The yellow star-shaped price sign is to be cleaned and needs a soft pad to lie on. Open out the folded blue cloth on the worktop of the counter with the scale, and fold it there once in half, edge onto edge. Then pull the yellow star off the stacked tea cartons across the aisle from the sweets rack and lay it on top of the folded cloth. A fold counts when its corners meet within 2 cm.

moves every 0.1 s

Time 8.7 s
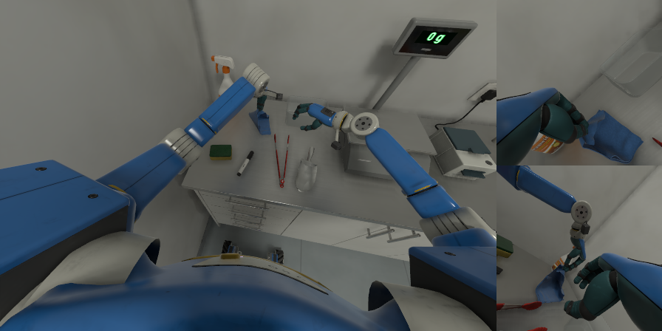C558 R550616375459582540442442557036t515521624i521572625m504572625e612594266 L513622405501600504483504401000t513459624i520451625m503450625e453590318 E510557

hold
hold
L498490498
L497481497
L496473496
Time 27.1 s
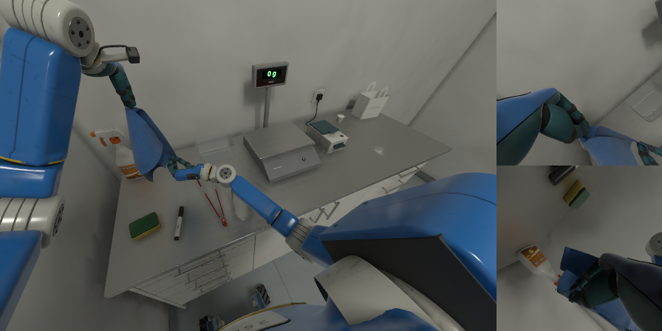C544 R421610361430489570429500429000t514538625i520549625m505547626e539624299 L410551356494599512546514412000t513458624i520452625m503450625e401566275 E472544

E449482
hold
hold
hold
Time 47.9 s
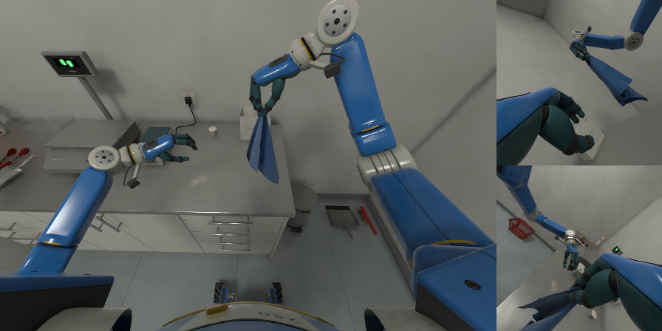C548 R508559352486599501401486509000t514539625i520549625m505547626e579573313 L448602355560571538441571462036t515479624i522427625m504428625e388607253 E500548

hold
hold
L502498498
hold
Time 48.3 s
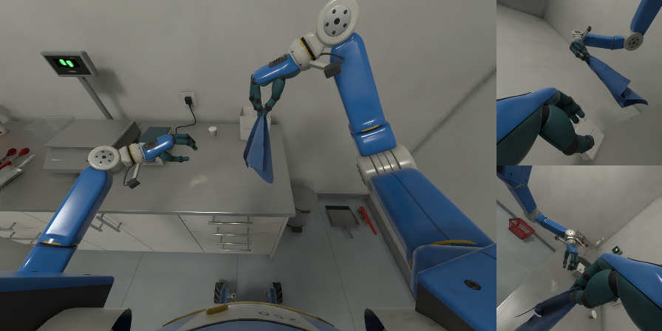C548 R508559352486599501401486509000t514539625i520549625m505547626e579573313 L448601355560571538440571462036t515479624i522427625m504428625e388607253 E500548

L502499499
hold
hold
hold
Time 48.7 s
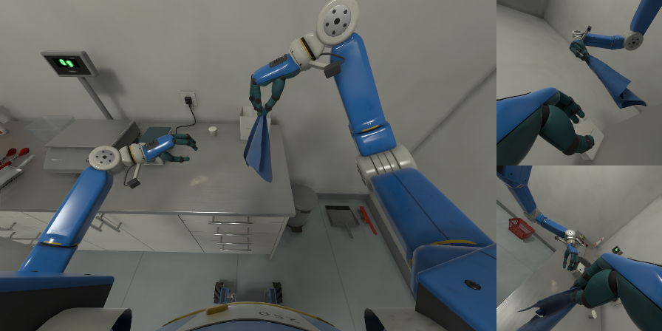C548 R508559352486599501401486509000t514539625i520549625m505547626e579573313 L448602355560571538440571462036t515479624i522427625m504428625e388607253 E500548

hold
hold
hold
hold
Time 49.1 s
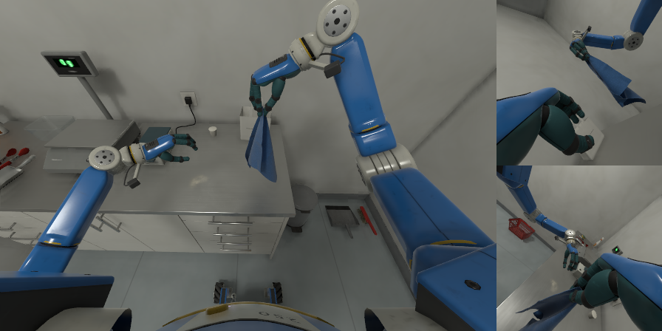C548 R508559352486599501401486509000t514539625i520549625m505547626e579573313 L448602355560571538440571462036t515479624i522427625m504428625e388607253 E500548

hold
hold
hold
hold
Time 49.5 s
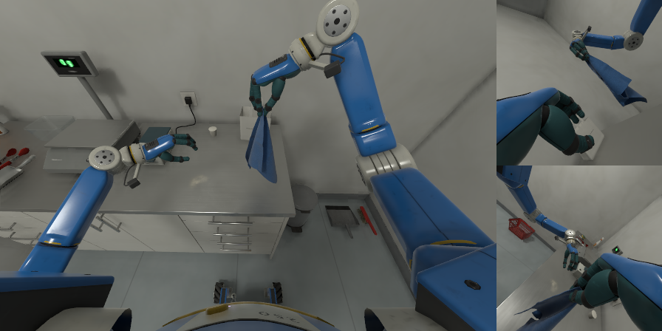C548 R508559352486599501401486509000t514539625i520549625m505547626e579573313 L448602355560571538440571462036t515479624i522427625m504428625e388607253 E500548

hold
hold
hold
hold
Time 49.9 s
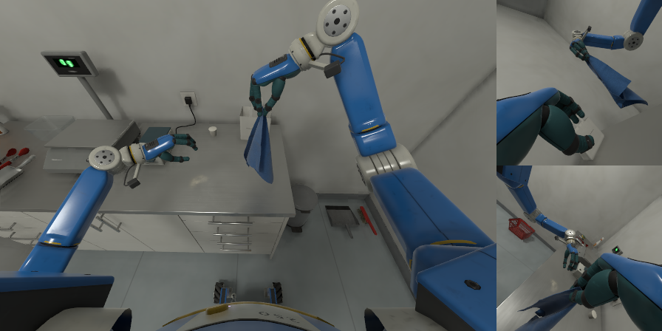C548 R508559352486599501401486509000t514539625i520549625m505547626e579573313 L448602355560571538440571462036t515479624i522427625m504428625e388607253 E500548

hold
hold
hold
hold
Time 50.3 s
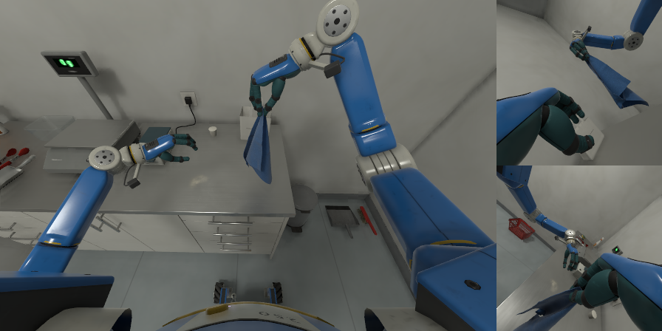C548 R508559352486599501401486509000t514539625i520549625m505547626e579573313 L448602355560571538440571462036t515479624i522427625m504428625e388607253 E500548

hold
hold
hold
hold
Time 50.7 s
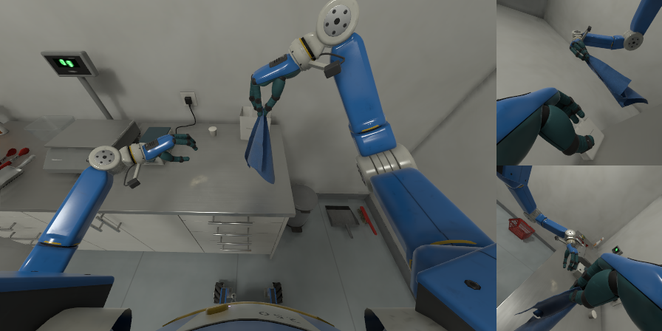C548 R508559352486599501401486509000t514539625i520549625m505547626e579573313 L448602355560571538440571462036t515479624i522427625m504428625e388607253 E500548

hold
hold
hold
hold
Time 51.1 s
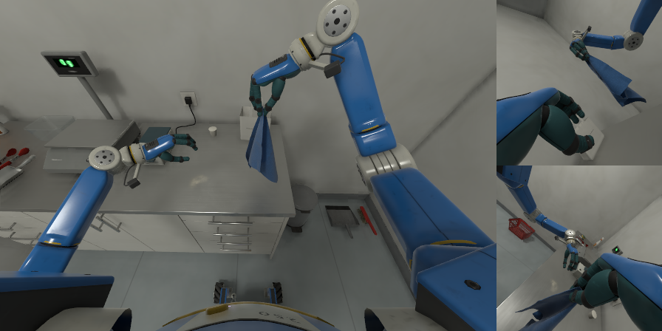C548 R508559352486599501401486509000t514539625i520549625m505547626e579573313 L448602355560571538440571462036t515479624i522427625m504428625e388607253 E500548

hold
hold
hold
hold
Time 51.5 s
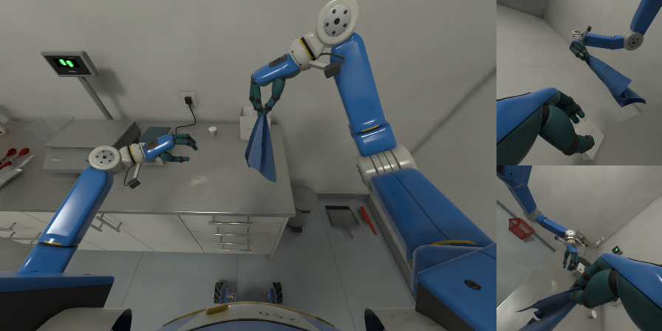C548 R508559352486599501401486509000t514539625i520549625m505547626e579573313 L448602355560571538440571462036t515479624i522427625m504428625e388607253 E500548

hold
hold
hold
hold
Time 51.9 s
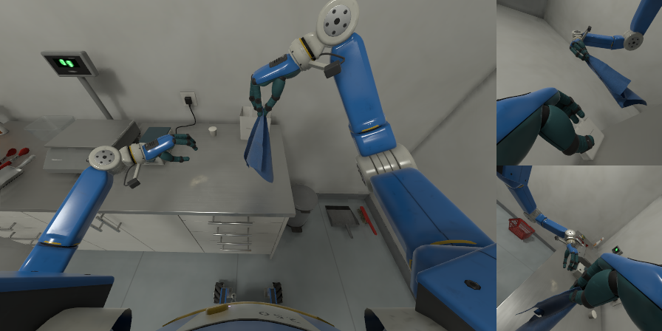C548 R508559352486599501401486509000t514539625i520549625m505547626e579573313 L448602355560571538440571462036t515479624i522427625m504428625e388607253 E500548

hold
hold
hold
hold
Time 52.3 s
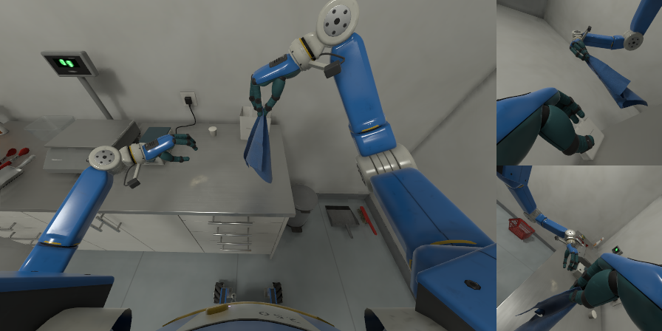C548 R508559352486599501401486509000t514539625i520549625m505547626e579573313 L448602355560571538440571462036t515479624i522427625m504428625e388607253 E500548

hold
hold
hold
hold
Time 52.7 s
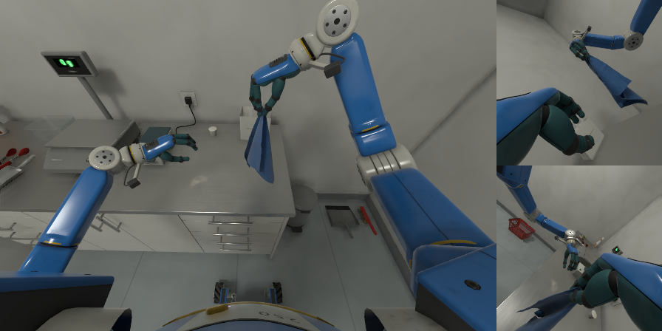C548 R508559352486599501401486509000t514539625i520549625m505547626e579573313 L448602355560571538440571462036t515479624i522427625m504428625e388607253 E500548

hold
hold
hold
hold
